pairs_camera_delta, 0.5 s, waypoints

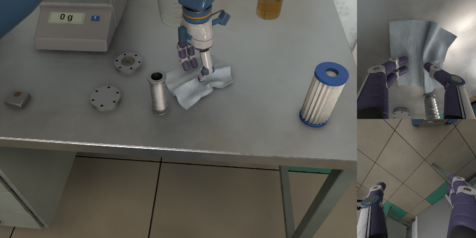R 456 211 419, 3 64 77, -63 -58 52, 126, tips 0 -75 146, 12 74 147, -12 74 147. L 42 -116 800, 3 64 77, 49 67 -57, 33, tips 0 24 145, 12 -25 147, -12 -25 146. Camera 565, -4 -64 -77

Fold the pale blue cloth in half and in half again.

R: position x=+0 y=+0 z=+0 rotation rx=+0.1 ry=+0.1 rz=-0.1 | L: position x=-2 y=-22 z=-29 rotation rx=-0.1 ry=+0.0 rz=+0.2 grip=+44 thumb thumb_x=+0 thumb_y=+23 thumb_z=+0 index index_x=+0 index_y=-21 index_z=+0 middle middle_x=+0 middle_y=-21 middle_z=+0
